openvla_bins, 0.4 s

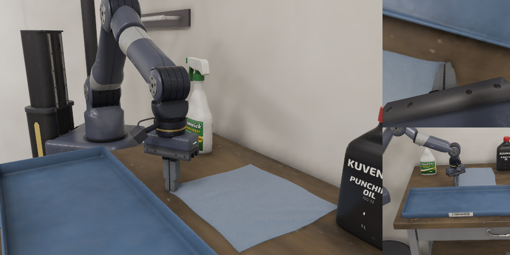R -43 127 704, 0 96 28, -89 -13 44, 2. Camera 334, 0 -96 -28

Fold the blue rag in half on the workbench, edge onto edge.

135 118 123 124 129 131 0
